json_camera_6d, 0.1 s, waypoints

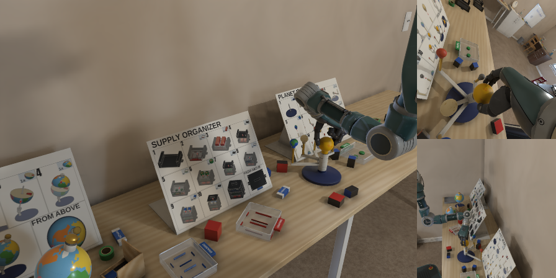R 444 10 1235, 1 90 43, 99 -8 14, 49, tips 14 15 124, 24 79 126, 6 79 125, -10 43 56, -22 42 51. Base. Camera 709, -2 -90 -44
{"arm": {"position": [0.444, 0.010, 1.235], "rotation": [-0.162, -0.426, 0.890, 0.987, -0.084, 0.140], "gripper": 0.049, "thumb": [0.014, 0.015, 0.124], "index": [0.024, 0.079, 0.126], "middle": [0.006, 0.079, 0.125], "ring": [-0.010, 0.043, 0.056], "little": [-0.022, 0.042, 0.051]}, "base": [0.000, 0.000, 0.000]}

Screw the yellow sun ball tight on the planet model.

{"arm": {"position": [0.443, 0.010, 1.235], "rotation": [-0.166, -0.425, 0.890, 0.986, -0.085, 0.143], "gripper": 0.058, "thumb": [0.014, 0.009, 0.124], "index": [0.024, 0.084, 0.126], "middle": [0.006, 0.084, 0.125], "ring": [-0.010, 0.043, 0.056], "little": [-0.022, 0.042, 0.051]}, "base": [0.000, 0.000, 0.000]}
